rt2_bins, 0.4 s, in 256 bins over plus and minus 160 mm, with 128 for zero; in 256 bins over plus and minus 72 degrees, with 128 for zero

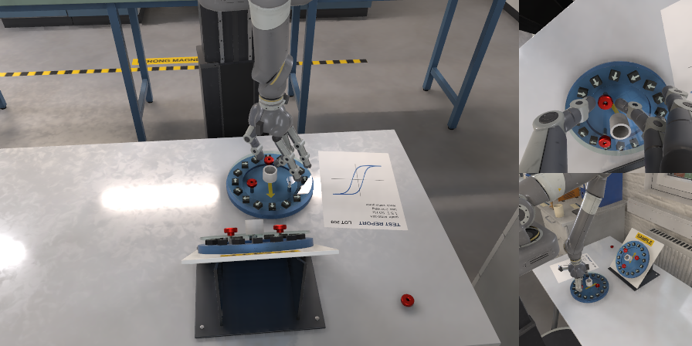R 285 33 798, 0 -1 -100, 66 75 0, 33, tips 0 -29 176, 30 103 173, 0 27 178, -30 102 173. Base. Camera 1176 -184 1600, -71 15 -69, 20 98 1

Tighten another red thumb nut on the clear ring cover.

0 128 128 127 128 128 154 198 128 128 128 128 137 121 128 128 128 128 137 121 128 128 128
